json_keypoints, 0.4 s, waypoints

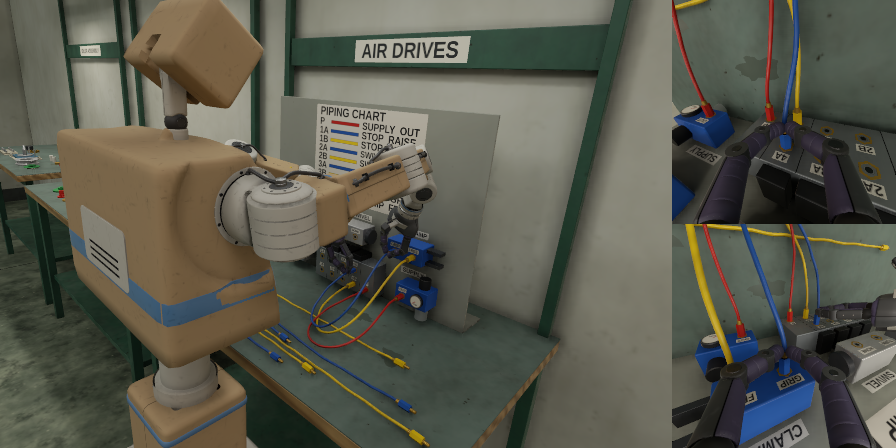R 568 -74 206, 15 42 -90, 4 90 43, 1, tips 0 -8 147, 0 9 148. L 566 77 99, 21 -41 -89, 3 91 -41, 0, tips 0 9 147, 0 -6 147. Base. Camera -335 -703 631, 70 65 -31, 69 -72 6
{"right": {"points": [549.9, -123.9, 313.2, 567.7, -83.1, 201.3, 568.5, -64.1, 210.3], "thumb": [0.0, -8.2, 147.3], "index": [0.0, 9.5, 147.6]}, "left": {"points": [540.8, 126.1, 205.4, 566.5, 86.3, 94.6, 566.0, 68.1, 102.9], "thumb": [0.0, 8.5, 146.5], "index": [0.0, -5.7, 146.6]}, "base": [0.0, 0.0, 0.000]}

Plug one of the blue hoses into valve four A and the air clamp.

{"right": {"points": [551.4, -123.9, 312.4, 571.1, -88.1, 198.4, 572.3, -59.4, 212.1], "thumb": [0.0, -16.2, 146.0], "index": [0.0, 15.4, 146.4]}, "left": {"points": [542.7, 126.2, 204.1, 570.7, 92.0, 91.4, 569.9, 62.9, 104.5], "thumb": [0.0, 16.1, 146.3], "index": [0.0, -15.3, 146.5]}, "base": [0.1, 0.0, 0.000]}
